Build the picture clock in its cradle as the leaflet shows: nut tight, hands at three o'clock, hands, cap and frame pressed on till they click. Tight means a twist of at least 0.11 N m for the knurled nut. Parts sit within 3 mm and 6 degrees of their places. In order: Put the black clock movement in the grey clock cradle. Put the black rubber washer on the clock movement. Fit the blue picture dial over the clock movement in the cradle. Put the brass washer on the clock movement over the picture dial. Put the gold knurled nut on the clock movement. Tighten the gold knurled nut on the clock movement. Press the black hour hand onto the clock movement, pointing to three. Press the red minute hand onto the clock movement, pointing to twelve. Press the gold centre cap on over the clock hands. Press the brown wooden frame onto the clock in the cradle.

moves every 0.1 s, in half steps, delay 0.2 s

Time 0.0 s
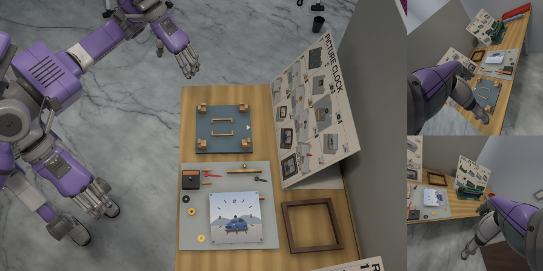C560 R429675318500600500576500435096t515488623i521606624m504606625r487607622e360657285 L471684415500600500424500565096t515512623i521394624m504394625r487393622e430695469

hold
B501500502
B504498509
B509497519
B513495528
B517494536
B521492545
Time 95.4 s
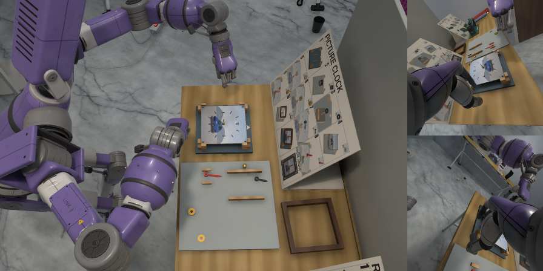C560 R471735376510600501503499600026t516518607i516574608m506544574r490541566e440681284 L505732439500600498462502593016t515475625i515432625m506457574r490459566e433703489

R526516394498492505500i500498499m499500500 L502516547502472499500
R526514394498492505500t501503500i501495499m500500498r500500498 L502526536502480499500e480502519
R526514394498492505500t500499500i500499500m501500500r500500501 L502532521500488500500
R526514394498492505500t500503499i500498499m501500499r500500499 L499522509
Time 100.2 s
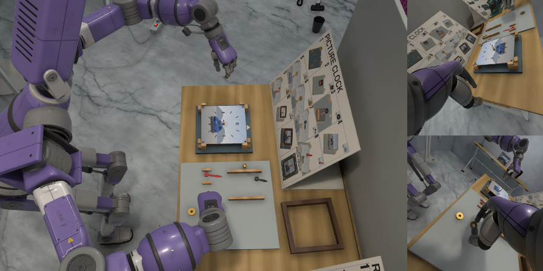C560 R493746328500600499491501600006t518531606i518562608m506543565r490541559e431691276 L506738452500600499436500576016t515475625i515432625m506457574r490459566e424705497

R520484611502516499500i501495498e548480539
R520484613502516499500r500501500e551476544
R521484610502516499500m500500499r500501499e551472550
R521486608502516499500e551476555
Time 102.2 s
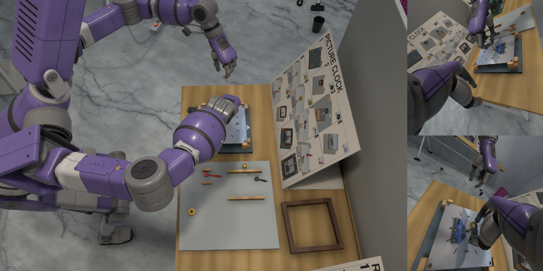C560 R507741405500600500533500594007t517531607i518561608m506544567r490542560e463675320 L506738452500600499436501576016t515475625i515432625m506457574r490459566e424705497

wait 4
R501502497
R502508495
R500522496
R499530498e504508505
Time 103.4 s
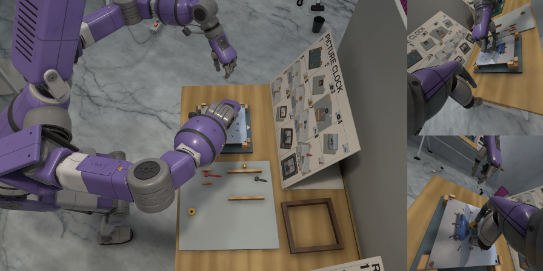C560 R507746404500600500533500594007t517531607i518561608m506544567r490542560e464677320 L506738452500600499436501576016t515475625i515432625m506457574r490459566e424705497

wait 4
R500502500
R502506499
R502512499
R500516500
hold
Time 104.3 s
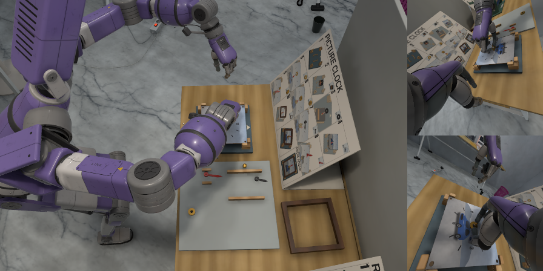C560 R507747404500600500533500594007t517531607i518561608m506544567r490542560e464677320 L506738452500600499436501576016t515475625i515432625m506457574r490459566e424705497

hold
R500500500
hold
hold
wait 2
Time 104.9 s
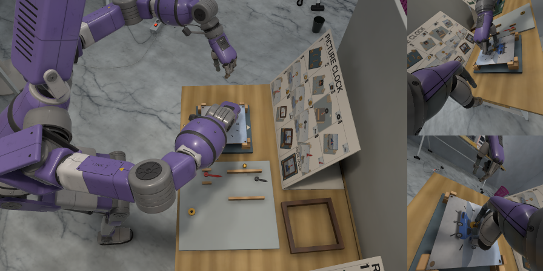C560 R507749404500600500533500594007t517531607i518561608m506544567r490542560e464678320 L506738452500600499436501576016t515475625i515432625m506457574r490459566e424705497

hold
Ri500499499
Rt499500500i500499500
Rt500499500i500501500
Rt500498500i500502500
Rt500497500i499503500
Rt500493500i499508500m500499503r500499503
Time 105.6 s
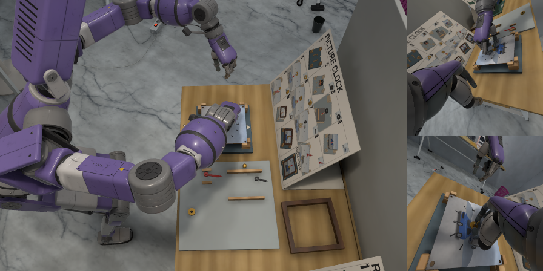C560 R507749404500600500533500594008t517531607i518562608m506544568r490542560e464678320 L506738452500600499436501576016t515475625i515432625m506457574r490459566e424705497

Rt500492501i499509500m500499505r500499504
Rm500499505r500499505
Rt500497500
Rt500499499m500500502
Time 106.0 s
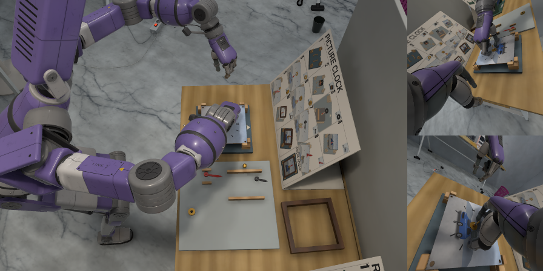C560 R507749404500600500533500594019t517523607i517570608m506543571r490541563e464678320 L506738452500600499436501576016t515475625i515432625m506457574r490459566e424705497

R500494500
R500480500r500500501
R498462494500498500500
R495446483500496500500
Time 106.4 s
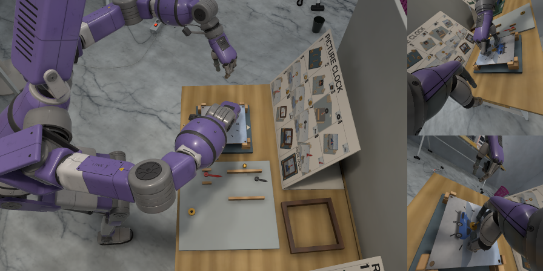C560 R507748404500600500533500594022t517521607i517572608m506543574r490541565e464678320 L506738452500600499436501576016t515475625i515432625m506457574r490459566e424705497

R487450458500490500500e478482457
R477468427500484500500
R468488407501476502500
R465500400501472502500
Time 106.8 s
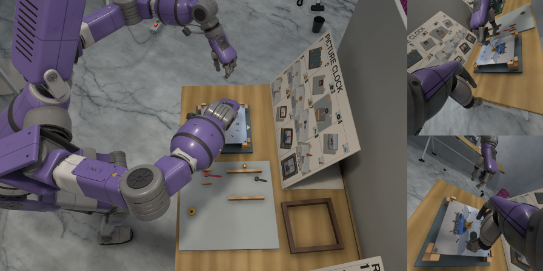C560 R505738397500600500528500596022t517521606i517572608m506543574r490541566e461675315 L506739452500600499436501576016t515475625i515432625m506457574r490459566e424705497

R465508400500472500500e456526423
R465510398498474501500
R466510397499476503500
R467512399499476503500
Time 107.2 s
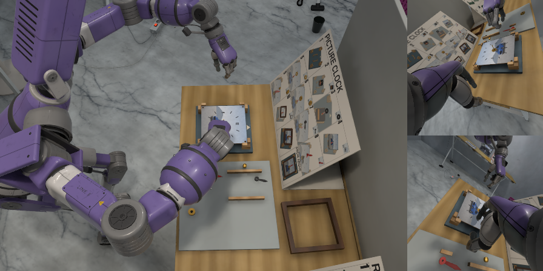C560 R498738376501600501510499600022t517521606i517572608m506543574r490541566e453680298 L506738452500600499436501576016t515475625i515432625m506457574r490459566e424705497

R468510401498476501500
R466512401498476501500e449516456
R467514399499474503500e452512461
R466516397499470503500
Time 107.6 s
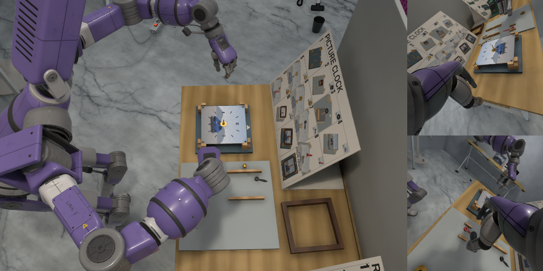C560 R491740354501600500492500600022t517521606i517572608m506543574r490541566e442686284 L506738452500600499436501576016t515475625i515432625m506457574r490459566e424705497

R466520401498470501500
R470524411498478501500
R476528432499484503500
R486532460499488503500
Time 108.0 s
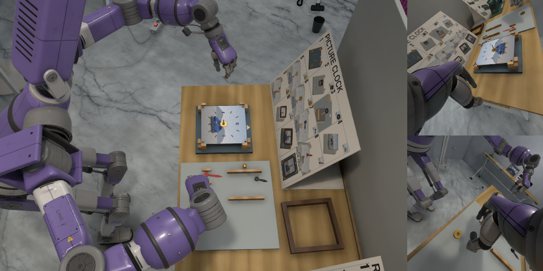C560 R484744334501600501472500596022t517521606i517572608m506543574r490541566e431689276 L506738452500600499436501576016t515475625i515432625m506457574r490459566e424705497

R495528483
hold
hold
hold
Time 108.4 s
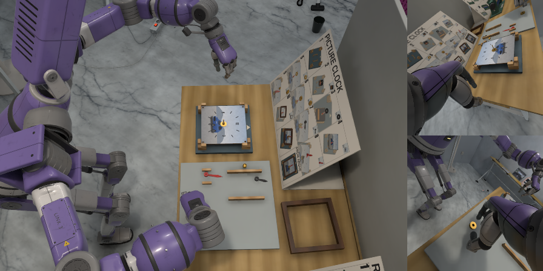C560 R481749326500600500465499594022t517521606i517572608m506543574r490541566e428692274 L506739452500600499436501576016t515475625i515432625m506457574r490459566e424705497

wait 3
R501510513500498500500t500505500i500495500
R501520523
R500526522
R500528515t500499500i500499500
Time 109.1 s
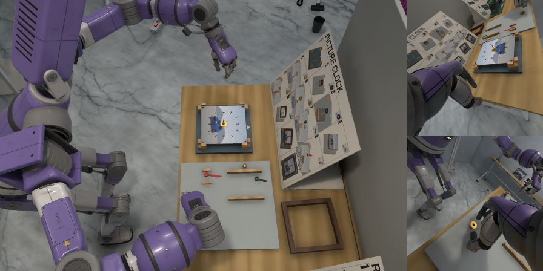C560 R481750327500600500465500594021t517522606i517571608m506543574r490541566e428692275 L506738452500600499436501576016t515475625i515432625m506457574r490459566e424705497

R499524509t500501499i501497499m500500499r500500499
R500518504t500499500i500499500m500500501r500499500
R500510500i500498500m500500501
R502504499499500498500t500501500i499501500
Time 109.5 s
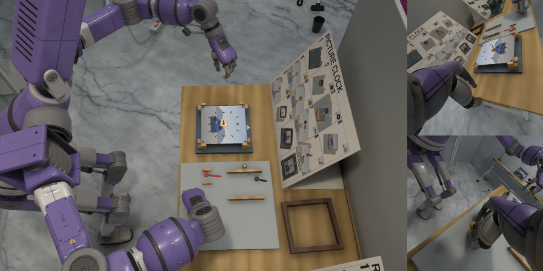C560 R481755330499600500465500594015t517525606i517567608m506543574r490541566e430693276 L506738452500600499436501576016t515475625i515432625m506457574r490459566e424705497

R500500500i500501500
Rr500501500
Rt500502500i500497500
Rt501505500i501495500
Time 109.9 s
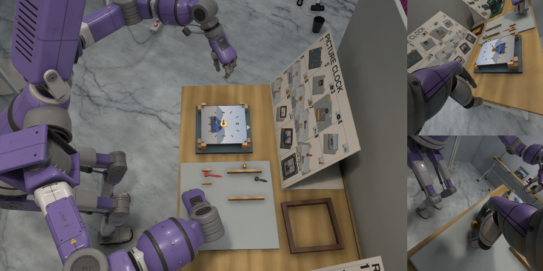C560 R481757330500600500465500594014t517526606i517566607m506543575r490540566e431693276 L506738452500600499436501576016t515475625i515432625m506457574r490459566e424705497

hold
Ri501495500
Rt500499499i500499499m500500499
Rt500501499i500497498m500500498r500500498
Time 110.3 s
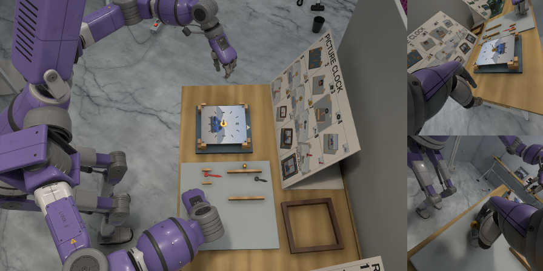C560 R481757330500600500465500594009t517530606i518563608m506543575r490541566e430693276 L506738452500600499436501576016t515475625i515432625m506457574r490459566e424705497

Rt500504498i500495497m500500497r500500497
Ri501495498m500500497
Rt501506498i501494498m500500497r500500497
Rm500500497r500500497
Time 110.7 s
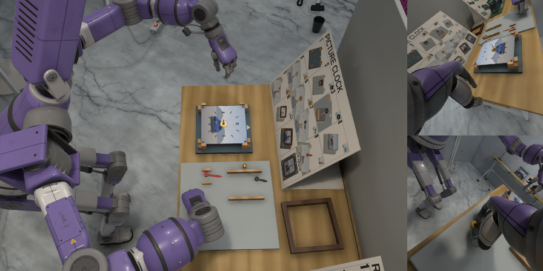C560 R481757330500600500465500594008t517530606i518562607m506543572r490541564e430693276 L506738452500600499436501576016t515475625i515432625m506457574r490459566e424705497

Rm500500497
Rt500505498m500500497r500500497
Ri501493497m500500497
hold
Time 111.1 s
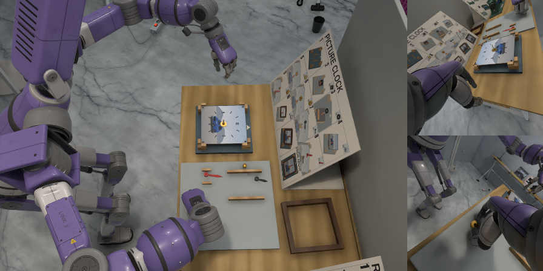C560 R481757330500600500465500594007t518531606i518562608m506543568r490541561e430693276 L506738452500600499436501576016t515475625i515432625m506457574r490459566e424705497

Rm500500497r500501497
R500500500
R500490500
R502478504m500501498r500501499
R507464517500502500500e508484503
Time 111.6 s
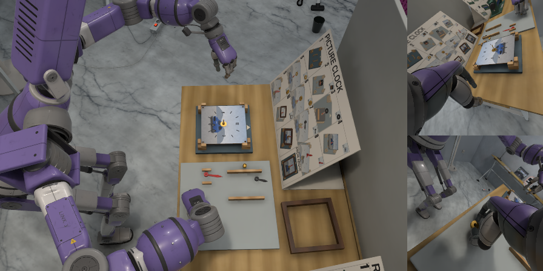C560 R481757330500600500465500594007t518531606i518562608m506543565r490541557e430693276 L506738452500600499436501576016t515475625i515432625m506457574r490459566e424705497

R512456534500504500500e520480511
R524458564500510500500e531480522
R531468587500516500500e546480533
R535472600500518500500e551476540
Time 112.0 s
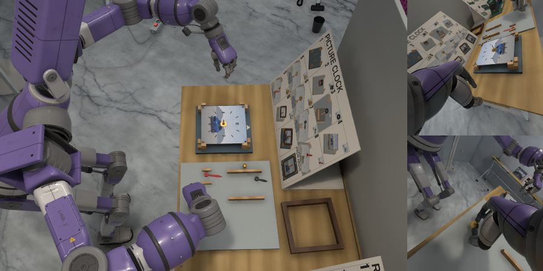C560 R483749334500600500466500594008t518531606i518562608m506544563r490542556e432691277 L506738452500600499436501576016t515475625i515432625m506457574r490459566e424704497

R533476601502518499500e550480542
R532480599502518499500e553482550
R533482597502516499500e550480553
R537480601502516499500e551478561
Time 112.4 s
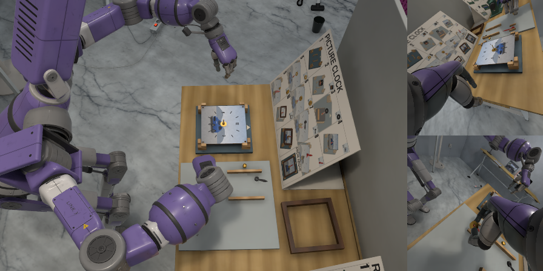C560 R490743354500600499478501598008t518531607i518562608m506544563r490542556e443686285 L506738452500600499436501576016t515475625i515432625m506457574r490459566e424705497

R537482601502516499500e549478566
R537482600500518500500
R535484596502518499500
R531488587501518497500
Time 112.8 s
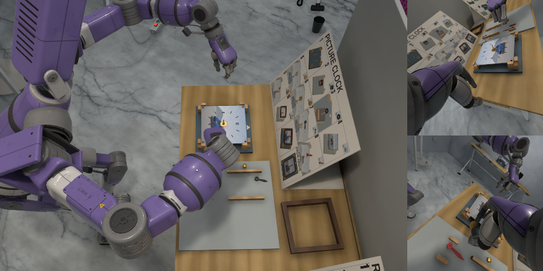C560 R497739376499600500490500599008t518531607i518562608m506544563r490542556e454681299 L506739452500600500436500576016t515475625i515432625m506457574r490459566e424705497

R525492572501516497500
R520494554502512499500e516486543
R513498538500508500500
R510500529
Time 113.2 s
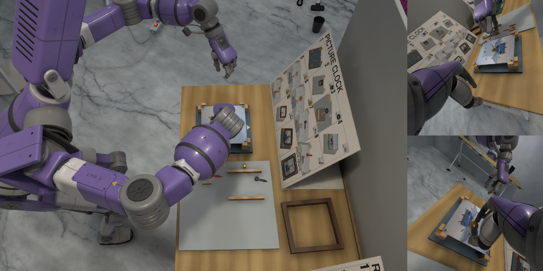C560 R503736394500600500502500600008t518531607i518562608m506544563r490542556e461679313 L506738452500600499436501576016t515475625i515432625m506457574r490459566e424705497

R508504525
R507506523502502499500
R508510520
R505516513501502497500
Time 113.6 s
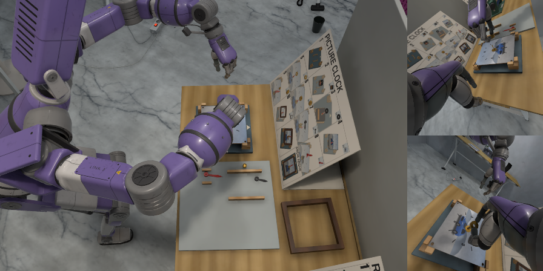C560 R506736402499600500506500600008t518531607i518562608m506544563r490542556e464677319 L506738452500600499436501576016t515475625i515432625m506457574r490459566e424705497

R502520506499502498500
R500514500500502500500
hold
R500500500
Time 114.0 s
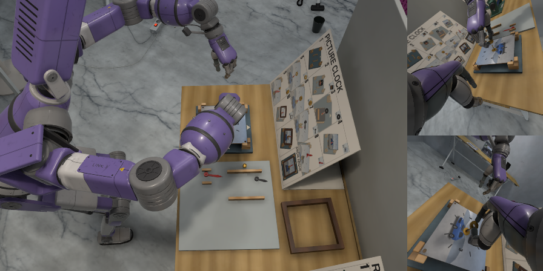C560 R507740405500600500508500600008t518531607i518562608m506544563r490542556e465679322 L506738452500600499436501576016t515475625i515432625m506457574r490459566e424705497

hold
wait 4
R500502500496500500500
R500502500491500499500
R502504499484500498500
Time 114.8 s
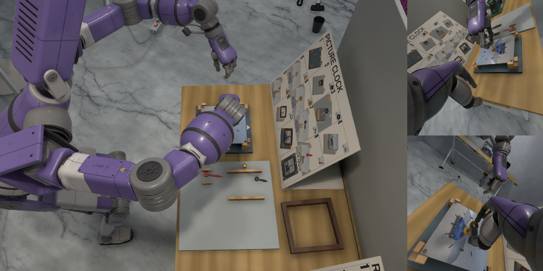C560 R507740405500600500508500600008t518531607i518562608m506544563r490542556e465679322 L506738452500600499436501576016t515475625i515432625m506457574r490459566e424705497

R502506499479500496500
R500504500483500496500
R500506500488500498500e500482522
R500520500493500499500
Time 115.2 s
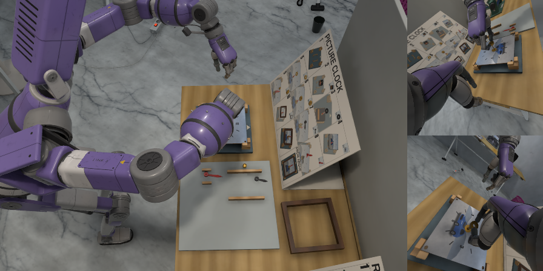C560 R507741404502599488508512599008t518531607i518562608m506544563r490542556e465677326 L506738452500600499436501576016t515475625i515432625m506457574r490459566e424705497

R501530502
R500524500
Rt499506497i501494498m500501500r500501500
hold
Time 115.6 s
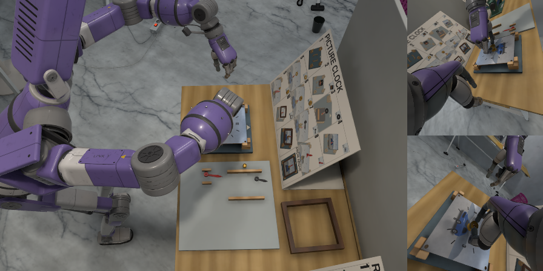C560 R507746404503599484508516598008t518531607i518562608m506544563r490542556e466676329 L506738452500600499436501576016t515475625i515432625m506457574r490459566e424705497

hold
hold
hold
hold
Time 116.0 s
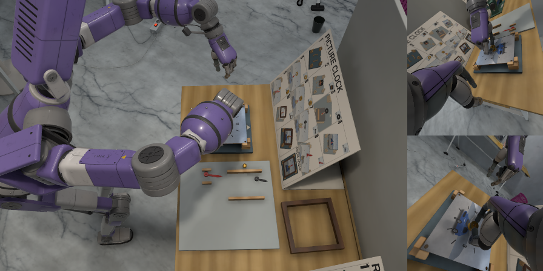C560 R507746404503599484508516598008t517531607i518562608m506545563r490543556e466676329 L506738452500600499436501576016t515475625i515432625m506457574r490459566e424705497

R498502501
R498504501
R500508500
R500510500
R500508500
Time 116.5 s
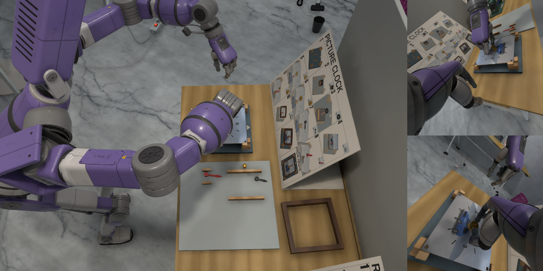C560 R507747404503599484508516598008t517531607i518562608m506545563r490543556e466676329 L506738452500600499436501576016t515475625i515432625m506457574r490459566e424705497

hold
hold
hold
hold
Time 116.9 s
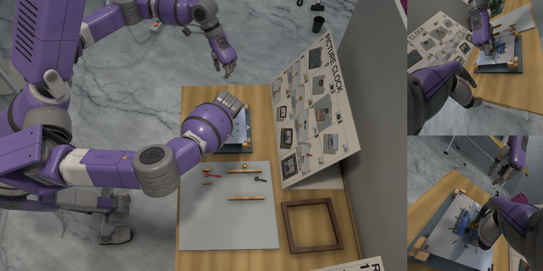C560 R507748404503599484508516598008t517531607i518562608m506545563r490543556e466677329 L506738452500600499436501576016t515475625i515432625m506457574r490459566e424705497

hold
R500502500510500503500t501509495i502491496
R497502499519500503500t501511494i502489495
R498502496520500502500t501512493i502488494
R498502496519506503500
R499502498513532501500t502511495e491484478
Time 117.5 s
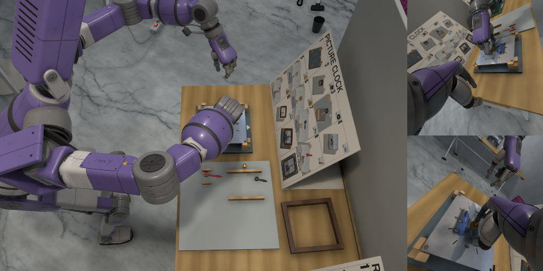C560 R507748404502600493508507599008t517531606i518562609m506545563r490543556e466679326 L506738452500600499436501576016t515475625i515432625m506457574r490459566e424705497

R500502500504560500500
R498502501500566500500e480408525
R498502501500554500500
R498502501503544501500e478416563
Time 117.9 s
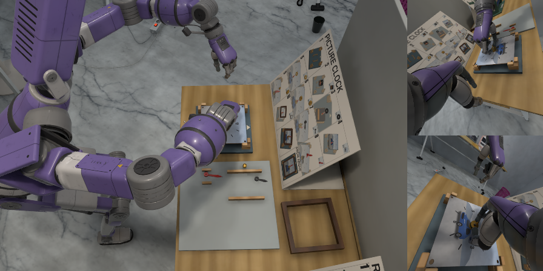C560 R507748404500600500537500593008t517531606i518563609m506545563r490543556e464675322 L506738452500600499436501576016t515475625i515432625m506457574r490459566e424705497

R498502501502540499500e475424566
R498502501498540501500e481450553
R498504501498542501500e491478532
R498504501498554501500e503504507
